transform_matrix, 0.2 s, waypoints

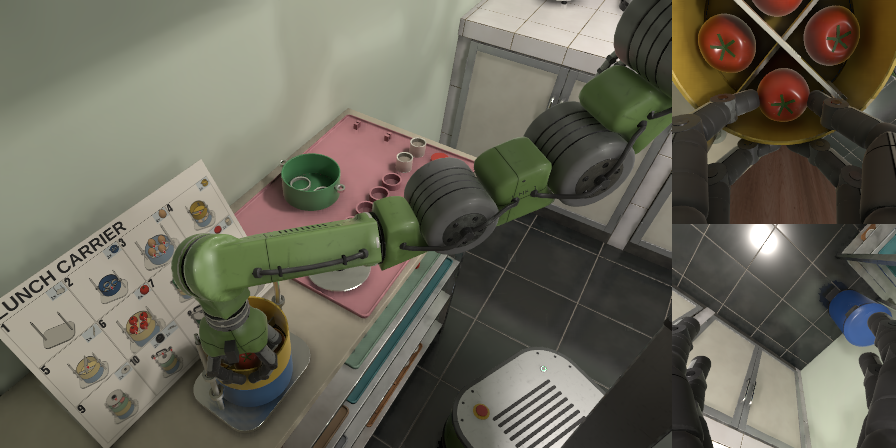R 409 -397 201, 0 0 -100, 42 91 0, 126, tips 18 -74 147, 18 74 147, -18 74 147, -18 -74 147. L 235 726 129, -1 -4 -100, -43 -90 4, 34, tips 19 24 147, 18 -26 147, -18 -9 142, -18 10 143. Base. Camera -171 815 859, 59 -37 -72, -53 -85 0
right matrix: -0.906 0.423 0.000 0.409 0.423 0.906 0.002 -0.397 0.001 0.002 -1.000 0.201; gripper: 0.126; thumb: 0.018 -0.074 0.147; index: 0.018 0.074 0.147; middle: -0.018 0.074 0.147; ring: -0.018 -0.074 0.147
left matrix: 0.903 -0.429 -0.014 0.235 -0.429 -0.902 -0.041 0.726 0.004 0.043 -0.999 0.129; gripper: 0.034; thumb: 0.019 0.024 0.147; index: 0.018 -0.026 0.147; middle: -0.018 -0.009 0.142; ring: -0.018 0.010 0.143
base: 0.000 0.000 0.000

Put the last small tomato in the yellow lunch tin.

right matrix: -0.906 0.424 -0.001 0.409 0.424 0.906 0.003 -0.397 0.002 0.002 -1.000 0.201
left matrix: 0.899 -0.437 -0.008 0.235 -0.437 -0.898 -0.046 0.726 0.013 0.045 -0.999 0.126; gripper: 0.019; thumb: 0.019 0.013 0.144; index: 0.018 -0.009 0.141
